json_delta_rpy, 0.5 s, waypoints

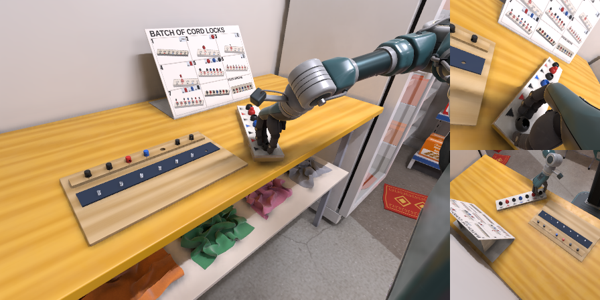R 439 -238 36, 0 0 -100, 88 -47 0, 28, tips 15 24 125, 24 68 126, 6 66 124, -10 42 59, -22 41 53. Base. Camera 138 249 367, 57 -62 -53, -71 -70 4

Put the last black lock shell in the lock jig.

{"arm": {"position": {"x": 2.1, "y": -0.3, "z": 4.4}, "rotation": {"roll": 0.1, "pitch": 0.1, "yaw": -0.5}, "grip": 0.34, "thumb": {"thumb_x": 0.0, "thumb_y": 0.8, "thumb_z": -0.1}, "index": {"index_x": 0.0, "index_y": 1.5, "index_z": -1.0}, "middle": {"middle_x": 0.7, "middle_y": 9.0, "middle_z": 1.5}, "ring": {"ring_x": 0.0, "ring_y": -2.6, "ring_z": 5.1}, "little": {"little_x": 0.0, "little_y": -1.7, "little_z": 6.1}}, "base": {"forward": 0.2, "left": 0.0, "turn_left": 0.0}}
